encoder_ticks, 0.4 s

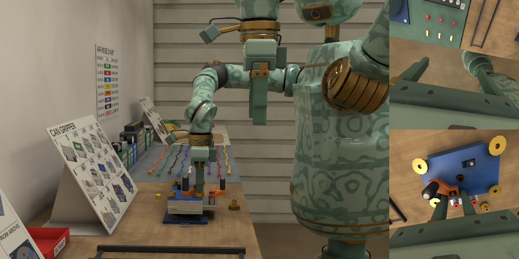R joints 102 10 -111 101 -112 82 -115, 399 4 86, 1 0 -100, 4 -100 0, 30. L joints 28 142 -20 127 160 -85 35, 275 414 325, 0 0 -100, 0 -100 0, 110. Torso joints 353. Base. Camera 324 1140 384, 8 -99 -12, -100 -8 0
3210,2157,785,3202,774,2980,739,30,2367,3661,1826,3498,3866,1086,2443,110,353,0,0,2048

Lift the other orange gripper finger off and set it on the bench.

3211,2156,786,3201,775,2981,737,0,2367,3661,1825,3498,3865,1086,2443,110,353,0,0,2048
